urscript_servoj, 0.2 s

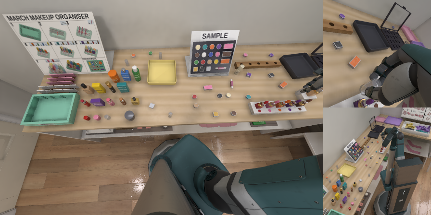R joints 0 19 97 25 0, 661 15 150, 4 0 -100, 100 0 4, 13, tips 15 34 124, 21 63 125, 3 62 125. Torso joints 480. Base. Head 52 69. Camera -25 217 606, 23 28 -93, 78 -62 0
servoj([0.0002, 0.3256, 1.6933, 0.4363, -0.0060])
rq_move(220)
set_thumb([0.015, 0.034, 0.124])
set_index([0.021, 0.063, 0.125])
set_middle([0.003, 0.062, 0.125])
set_torso([0.480])
set_base([0.000, 0.000, 0.0000])
set_head([0.8996, 1.1997])

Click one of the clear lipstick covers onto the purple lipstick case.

servoj([0.0449, 0.3385, 1.6819, 0.4278, -0.0110])
rq_move(254)
set_thumb([0.018, 0.056, 0.116])
set_index([0.020, 0.049, 0.120])
set_middle([0.004, 0.055, 0.122])
set_base([0.000, 0.000, 0.0001])
